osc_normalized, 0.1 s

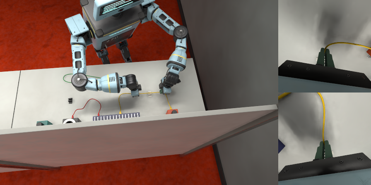R 518 -70 41, 8 19 -98, -91 41 0, 4. L 590 93 39, -9 -18 -98, 91 -41 -1, 4. Base. Camera 989 -362 1341, -33 22 -92, 50 87 3

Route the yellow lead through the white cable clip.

[0.004, 0.002, -0.017, 0.000, 0.000, 0.000, 0.89, 0.000, -0.006, -0.018, 0.000, 0.000, 0.000, 0.89, 0.000, 0.000, 0.000]
